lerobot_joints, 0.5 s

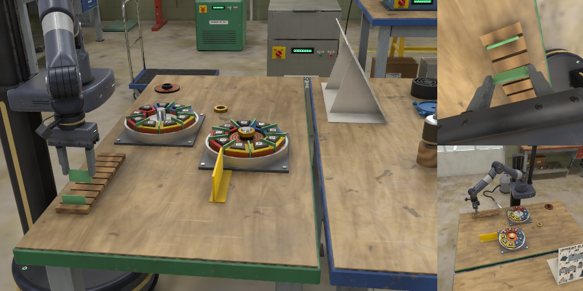R joints 66 65 50 0 65 26, 313 -560 84, 0 -1 -100, -100 3 0, 57. Torso joints 590. Base. Camera 813 -1547 641, -14 89 -43, 99 14 -3
{"j1.pos": 65.5, "j2.pos": 65.2, "j3.pos": 49.6, "j4.pos": -0.3, "j5.pos": 64.7, "j6.pos": 26.2, "grip.pos": 52, "t1.pos": 590.1, "forward.pos": 0.0, "left.pos": 0.0, "turn_left.pos": 0.0}

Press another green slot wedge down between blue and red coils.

{"j1.pos": 57.6, "j2.pos": 48.6, "j3.pos": 79.3, "j4.pos": -0.2, "j5.pos": 51.7, "j6.pos": 49.0, "grip.pos": 45, "t1.pos": 590.1, "forward.pos": -0.1, "left.pos": -0.1, "turn_left.pos": 0.0}
